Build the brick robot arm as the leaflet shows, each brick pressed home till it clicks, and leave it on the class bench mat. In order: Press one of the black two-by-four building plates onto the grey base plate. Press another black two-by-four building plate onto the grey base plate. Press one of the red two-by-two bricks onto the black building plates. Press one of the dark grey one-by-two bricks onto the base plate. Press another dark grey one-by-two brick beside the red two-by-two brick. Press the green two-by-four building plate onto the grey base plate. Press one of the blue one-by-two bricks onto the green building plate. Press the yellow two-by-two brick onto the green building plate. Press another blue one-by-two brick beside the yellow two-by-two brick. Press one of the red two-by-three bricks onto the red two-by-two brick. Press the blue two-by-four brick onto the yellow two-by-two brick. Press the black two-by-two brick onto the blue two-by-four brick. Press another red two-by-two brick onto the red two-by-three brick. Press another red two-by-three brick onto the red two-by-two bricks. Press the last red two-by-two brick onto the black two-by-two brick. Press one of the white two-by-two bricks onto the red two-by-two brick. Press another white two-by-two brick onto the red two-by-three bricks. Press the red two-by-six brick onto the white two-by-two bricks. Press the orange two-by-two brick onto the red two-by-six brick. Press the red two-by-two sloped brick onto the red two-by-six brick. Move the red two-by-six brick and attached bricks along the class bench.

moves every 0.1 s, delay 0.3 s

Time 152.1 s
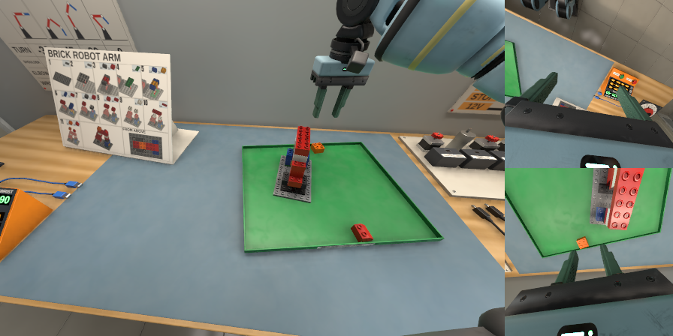C545 R554559355500600500401500490041e595521292 L412514263500600500400500491110e386479193 E495545

R503539503e507517501
R500528500
R500516500
R500507500
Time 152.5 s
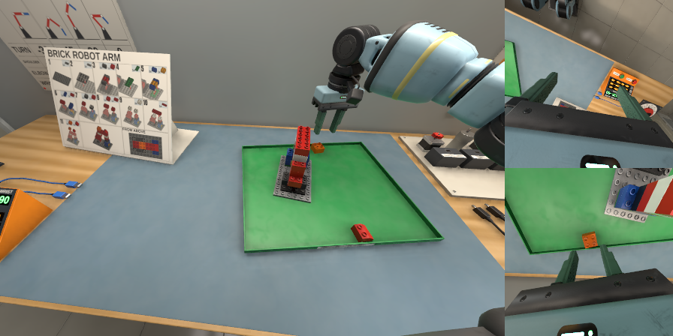C545 R559578360500600500402500482041e597529294 L412514262500600500400500491110e386479193 E495545

R500503500
hold
hold
hold
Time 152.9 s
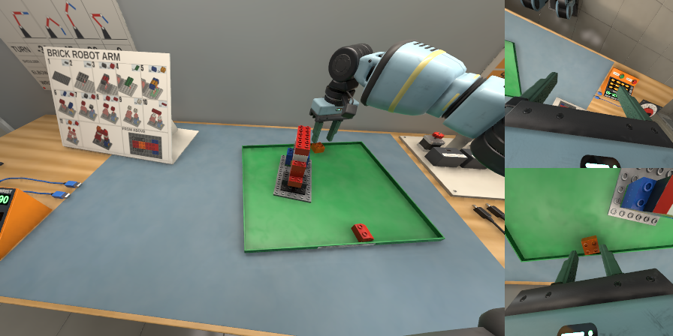C545 R559582360500600500402500482041e598531293 L412514262500600500400500491110e386479193 E495545

R498504499500499499500
R496509499
R497514499
R499516500
R501513500
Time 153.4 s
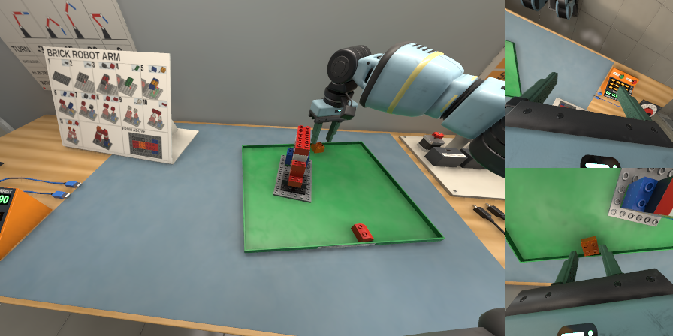C545 R558584360500600500402500481041e597532294 L412514262500600500400500491110e386479193 E495545

R500507500500500500460
R500502500
hold
hold
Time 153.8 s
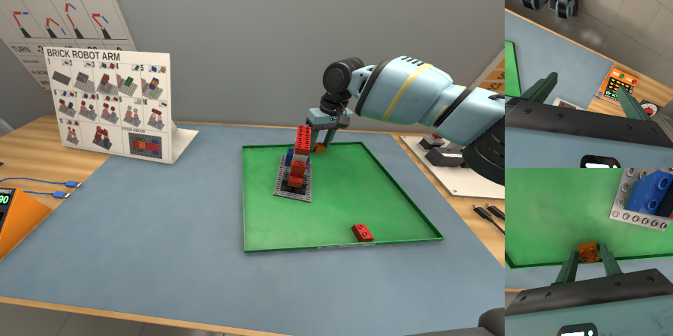C545 R558589360500600500402501481041e598535294 L412514262500600500400500491110e386479193 E495545

R500499500
R500493500
R500484500
R500470499
R499459499e496480499
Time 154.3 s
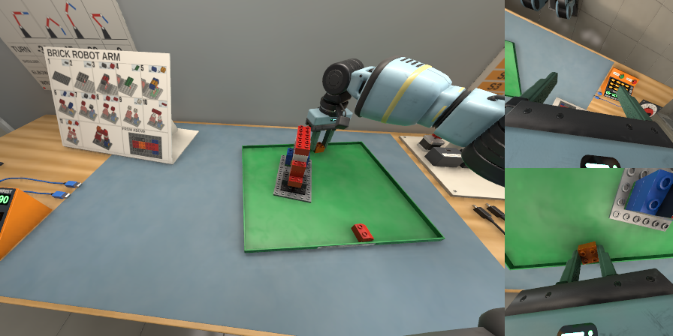C545 R558589360500600500402500481031e598534294 L412514262500600500400500491110e386479193 E495545

R498455496500497500500e496476498
R494455491499492500500e496476496
R486454480500481500500
R477458468500470500500
